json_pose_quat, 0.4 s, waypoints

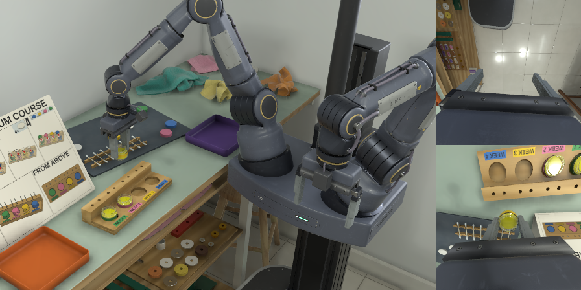R 342 -470 101, 0 -1 -100, 99 16 0, 41. L 396 204 264, 0 0 -100, 0 100 0, 110. Base. Camera 1292 570 977, -69 -50 -52, -61 79 5
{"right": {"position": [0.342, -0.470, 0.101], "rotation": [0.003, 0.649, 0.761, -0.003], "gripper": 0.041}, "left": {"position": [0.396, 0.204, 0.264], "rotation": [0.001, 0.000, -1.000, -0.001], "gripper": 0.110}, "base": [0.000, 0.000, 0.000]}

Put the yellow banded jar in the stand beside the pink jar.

{"right": {"position": [0.371, -0.376, 0.103], "rotation": [0.002, 0.648, 0.762, -0.001], "gripper": 0.031}, "left": {"rotation": [0.000, 0.000, -1.000, 0.000]}}
